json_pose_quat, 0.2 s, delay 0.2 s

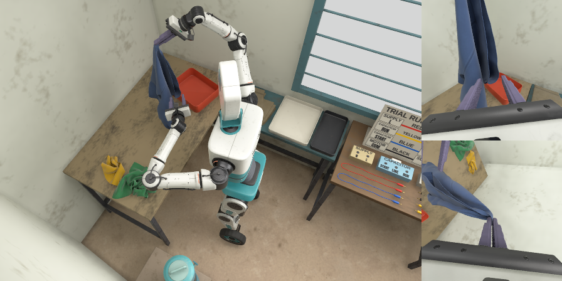R 526 -234 1512, 76 30 -57, 46 37 81, 4. L 432 -158 1204, 43 -85 -32, -86 -49 13, 57. Base. Camera -177 820 2596, 21 -48 -85, -94 -33 -4
{"right": {"position": [0.526, -0.234, 1.512], "rotation": [0.292, 0.435, 0.773, 0.358], "gripper": 0.004}, "left": {"position": [0.432, -0.158, 1.204], "rotation": [0.339, 0.720, -0.376, 0.475], "gripper": 0.057}, "base": [0.000, 0.000, 0.000]}

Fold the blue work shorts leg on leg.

{"right": {"position": [0.526, -0.234, 1.513], "rotation": [0.293, 0.434, 0.773, 0.359], "gripper": 0.000}, "left": {"position": [0.435, -0.178, 1.197], "rotation": [0.340, 0.719, -0.376, 0.475]}}
